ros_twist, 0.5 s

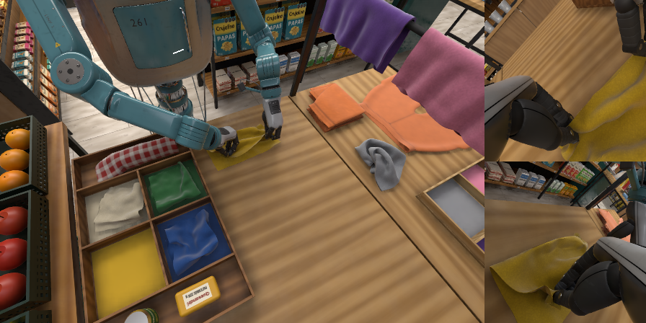R 496 78 783, 5 5 -100, -39 92 2, 0, tips 11 42 123, 17 52 124, 3 52 125. L 495 239 786, 0 1 -100, -100 9 0, 0, tips 14 -40 125, 22 -47 125, 4 -50 125. Base. Camera 884 -71 1379, -47 26 -85, 42 91 4

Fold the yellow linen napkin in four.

right_twist: {linear: {x: 0.008, y: -0.005, z: -0.026}, angular: {x: -0.08, y: 0.09, z: 0.10}}
right_gripper: {position: 0.000}
right_thumb: {thumb_x: 0.000, thumb_y: 0.000, thumb_z: 0.000}
right_index: {index_x: 0.000, index_y: 0.000, index_z: 0.000}
right_middle: {middle_x: 0.000, middle_y: 0.000, middle_z: 0.000}
left_twist: {linear: {x: 0.009, y: -0.004, z: -0.022}, angular: {x: -0.01, y: 0.00, z: 0.05}}
left_gripper: {position: 0.000}
left_thumb: {thumb_x: 0.000, thumb_y: 0.000, thumb_z: 0.000}
left_index: {index_x: 0.000, index_y: 0.000, index_z: 0.000}
left_middle: {middle_x: 0.000, middle_y: 0.000, middle_z: 0.000}
cmd_vel: {linear: {x: 0.000, y: 0.000}, angular: {z: 0.000}}
